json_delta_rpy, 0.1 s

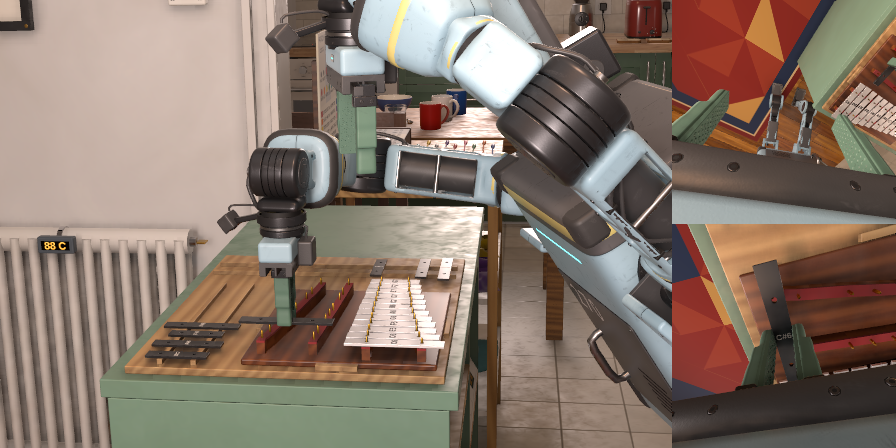R 527 -155 78, -1 -1 -100, -31 -95 1, 19. L 471 146 366, 0 0 -100, 0 -100 0, 110. Base. Camera 679 1368 600, -14 -96 -25, -99 16 -3

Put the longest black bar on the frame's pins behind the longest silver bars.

{"right": {"position": {"x": -0.2, "y": 0.3, "z": -1.3}, "grip": 0.00}}
